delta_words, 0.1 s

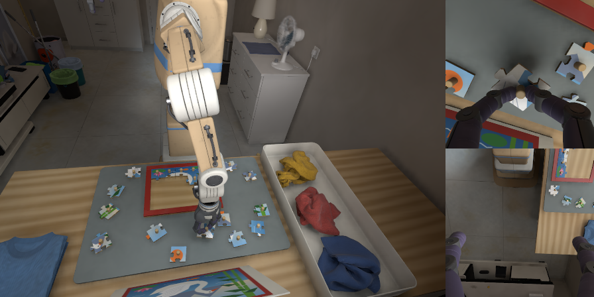R -390 189 858, 0 100 0, 19 0 -98, 126, tips 0 -74 146, 0 74 147. L 17 728 382, 1 100 0, 81 0 59, 7, tips 0 13 145, 0 -10 145. Base. Camera 805, 7 68 73, 100 -10 0

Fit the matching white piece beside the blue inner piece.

R right 0 tipaway 0 L left 14 away 30 cw 8 close 7t500493497i500510496 B500500500
